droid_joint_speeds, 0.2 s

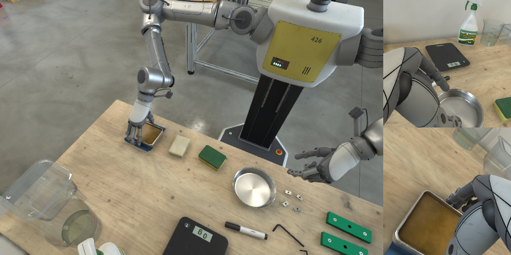R joints 31 91 -56 122 41 -44 66, 566 -448 27, 0 0 -100, 100 -2 0, 104, tips 9 -10 133, 25 111 135, 7 112 135, -12 113 131. L joints 96 78 -100 118 -95 19 -107, 550 103 193, -9 -64 -76, -99 14 0, 28, tips 14 -20 134, 16 -81 135, 7 -47 80, -11 -44 71. Torso joints 738. Camera 948 -49 759, -54 -26 -80, -44 90 1

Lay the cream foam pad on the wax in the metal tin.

[0.12, 0.13, 0.05, 0.11, 0.22, -0.07, -0.07, 0.00, 0.000, 0.000, 0.000, 0.000, 0.000, 0.000, 0.000, 0.000, 0.000, 0.000, 0.000, 0.000, 0.00, 0.00, 0.00, 0.00, 0.00, 0.00, 0.00, 0.73, 0.000, 0.000, 0.000, 0.000, 0.000, 0.000, 0.000, 0.000, 0.000, 0.000, 0.000, 0.000, 0.000]
